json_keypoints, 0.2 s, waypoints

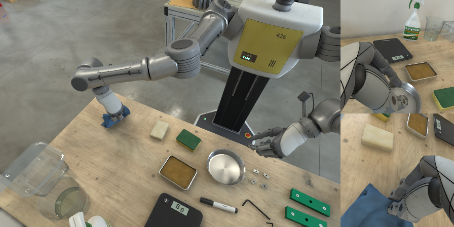R 605 -473 85, -9 -23 -97, 33 91 -25, 0, tips 17 41 135, 26 53 135, 9 55 136, -11 51 132. L 547 72 190, -9 -64 -76, -99 14 0, 8, tips 16 -33 134, 17 -68 136, 7 -47 80, -11 -43 71. Camera 948 -49 759, -54 -26 -80, -44 90 1
{"right": {"points": [616.3, -444.6, 200.7, 602.1, -481.8, 87.0, 608.7, -463.6, 82.0], "thumb": [16.9, 40.9, 135.1], "index": [25.6, 53.2, 135.5], "middle": [9.2, 54.7, 136.1], "ring": [-10.8, 51.1, 131.5]}, "left": {"points": [557.6, 148.4, 281.9, 533.3, 73.7, 190.1, 561.2, 69.9, 190.1], "thumb": [15.7, -33.1, 134.1], "index": [16.9, -68.0, 135.7], "middle": [7.2, -47.0, 79.9], "ring": [-10.7, -43.2, 71.0]}}

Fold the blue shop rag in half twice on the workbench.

{"right": {"points": [634.3, -397.1, 171.5, 613.8, -451.2, 65.9, 620.1, -434.0, 57.8], "thumb": [21.8, 78.7, 117.1], "index": [19.3, 32.9, 125.6], "middle": [5.9, 42.8, 129.9]}, "left": {"points": [557.7, 148.8, 281.8, 533.3, 74.1, 190.0, 561.5, 70.2, 190.1], "thumb": [15.2, -33.2, 134.0], "index": [16.4, -67.8, 135.2], "middle": [7.1, -47.1, 79.7], "ring": [-10.7, -43.7, 70.6]}}
